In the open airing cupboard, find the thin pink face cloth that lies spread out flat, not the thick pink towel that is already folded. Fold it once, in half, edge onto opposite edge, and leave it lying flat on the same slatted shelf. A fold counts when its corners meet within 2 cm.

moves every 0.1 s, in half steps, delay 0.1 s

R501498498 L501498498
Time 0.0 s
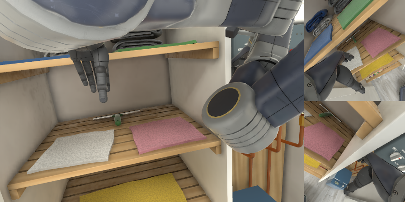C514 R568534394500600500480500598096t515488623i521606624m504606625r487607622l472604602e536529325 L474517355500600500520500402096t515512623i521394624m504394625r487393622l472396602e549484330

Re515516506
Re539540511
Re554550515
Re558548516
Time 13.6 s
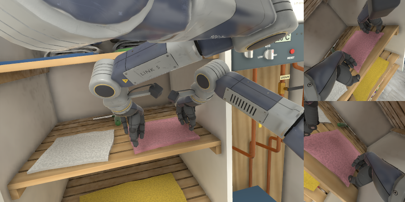C514 R530562404506598518464486592030t515524624i521570625m504569625r488570622l472572609e581556321 L486561384499600504480504402030t514476624i521431625m504431625r488430622l472429609e546489333

R521494463481504493500 L502504511
R511494478487502495500
R504496491 L500500500
L501500498
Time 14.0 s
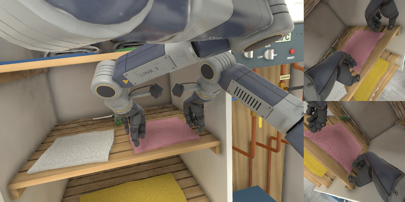C514 R534561399510599509466495594030t515524624i521570625m504569625r488570622l472572609e580555322 L486561386499600504480504402030t514476624i521431625m504431625r488430622l472429609e546490333

hold
hold
hold
R497510514499504502500 L498510512e492500510
R494520528499506504500 L495520524501500503500e487510512
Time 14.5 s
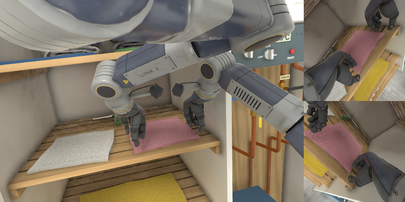C514 R533562400509599508467496594030t515524624i521570625m504569625r488570622l472572609e580555322 L486563387499600504480504402030t514476624i521431625m504431625r488430622l472429609e545490334

R491530533499506504500 L492530527e484518513
R491538529499506502500 L494538526
R495536518 L496534516
R500526506 L499526504
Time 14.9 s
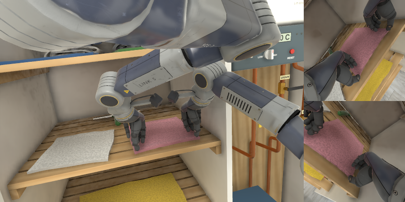C514 R531570407508599506470496595030t515524624i521570625m504569625r488570622l472572609e579555324 L485570393498600504480503402030t514476624i521431625m504431625r488430622l472429609e542495336

R501518498 L501518498
R501512496 L501512498
L501510498t501500500
R500510500498500499500i499499500
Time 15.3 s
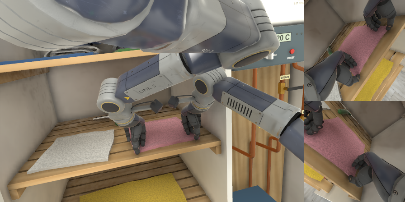C514 R532572407508599508470495595030t515525624i521570625m504569625r488570622l472572609e580555323 L485572393498600505480504402030t514476624i521431625m504431625r488430622l472429609e542496336

R500510500m500501501r500498500l500498500 Li500499501
Rt500504499i500498499m500499500r500495500l500495500 Lm500499501
Rt501509498i500496499 Lt501497501i500502501m500502501r500503500l500502500
R501508498t501511498i500495499m500498499 L501508498t501497500i500501500m500501500r500506500l500506500
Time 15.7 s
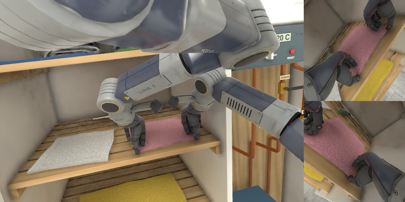C514 R531572407508599507470495595026t515528623i521569625m504568625r488566622l472568609e580555323 L485572393498600505480504402029t514476624i521432626m504432625r488431622l472429609e542496336

R501504498 Lt501491498i500504499m500502499r500506500l500506500
Ri500495500m500498500r500499500l500499500 L501508496t502486497i500507498m500504499r500505500l500505500
Rt500502500m500498500r500498500
Rt500502500i500496500m500498500l500498500
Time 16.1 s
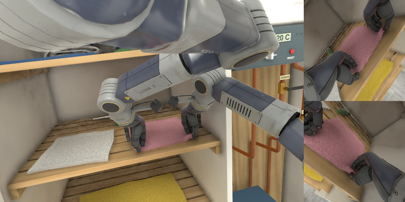C514 R531572407507599507470495595016t516535622i521566625m504566624r488564622l472566609e580555323 L485572394498600505480505402016t516466622i521436624m504435624r488437622l472435609e542496336

Rt500503500i500495499m500498500r500498500l500497500 L500506494m500502500r500502500l500502500
Rm500498500r500498500 Lt500498500i500503500
Rt500503499i500496499m500498500r500498500l500498500 L502504494m500502500r500502500l500502500
Ri500497500m500498500r500498500l500498500 Lt500498500i500503500
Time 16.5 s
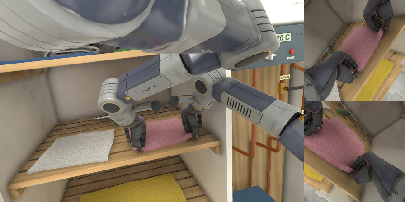C514 R531572407508599507470495595010t516538622i521563624m504564624r488562622l472563609e580555323 L485572394498600505480505402009t516462622i520438624m504437624r488439622l472437609e542496336

Rt500502500i500497500m500498500r500498500 L501506496t500498499i500503499m500502500r500502500l500502500
Lt500497499i500503499r500502500l500502500
Rt500501500i500497499m500498500r500498500l500499500 Li500503500
Rt500502500i500496500m500498500r500498500l500498500
R500506496 Lm500501501r500501500
Rm500498500r500499500 L500506494i500503500l500501500
Rt500503499i500496499m500498500r500498500l501498500 Lt500498500m500502500r500501500
Rm500498500 Lr500501500l500502500
